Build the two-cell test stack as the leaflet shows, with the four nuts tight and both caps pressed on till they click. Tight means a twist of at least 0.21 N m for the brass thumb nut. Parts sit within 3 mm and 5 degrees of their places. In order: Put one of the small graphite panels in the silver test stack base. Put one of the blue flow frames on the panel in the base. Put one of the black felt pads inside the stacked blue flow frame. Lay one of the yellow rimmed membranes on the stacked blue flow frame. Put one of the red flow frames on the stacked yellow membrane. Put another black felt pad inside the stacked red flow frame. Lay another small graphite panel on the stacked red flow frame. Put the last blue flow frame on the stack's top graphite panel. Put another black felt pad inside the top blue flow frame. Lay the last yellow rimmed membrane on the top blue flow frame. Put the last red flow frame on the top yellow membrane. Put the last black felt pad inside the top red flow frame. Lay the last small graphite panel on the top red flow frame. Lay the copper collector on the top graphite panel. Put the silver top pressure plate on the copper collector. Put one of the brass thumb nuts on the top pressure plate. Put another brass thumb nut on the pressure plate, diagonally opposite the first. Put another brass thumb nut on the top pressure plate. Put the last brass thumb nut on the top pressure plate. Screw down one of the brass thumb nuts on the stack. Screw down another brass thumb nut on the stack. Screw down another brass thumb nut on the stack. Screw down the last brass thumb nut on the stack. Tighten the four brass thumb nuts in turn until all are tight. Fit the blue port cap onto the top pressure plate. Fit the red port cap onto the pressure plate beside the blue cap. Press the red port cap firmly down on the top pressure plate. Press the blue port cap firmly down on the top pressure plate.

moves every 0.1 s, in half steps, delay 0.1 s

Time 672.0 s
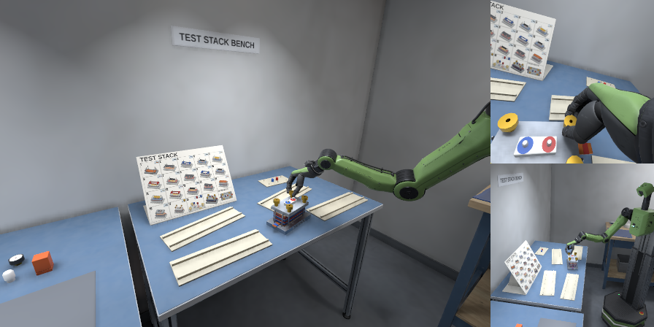C519 R557611475467594488467500594017t518528625i525560626m509562624r490543555e649582428

hold
hold
R500498498500500500500t502522493i497491497m498490497
Rt499500500i500499500m500499500
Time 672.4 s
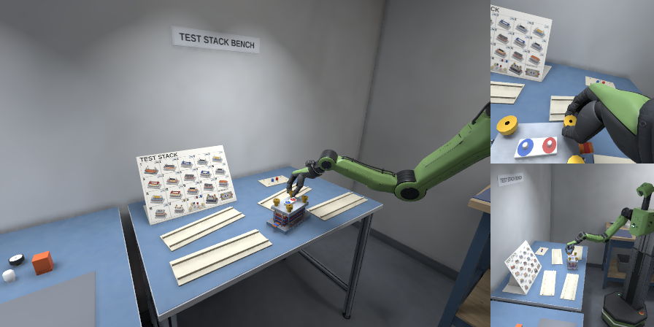C519 R557611475466593489467500594017t518528625i525560626m509562624r490543555e649582428

Rt500499500i500501500m500501500
Rt500498500i500503500m501503500
Rt500498499i500504499m501504499
Rt499495499i500510499m500508500r500499502
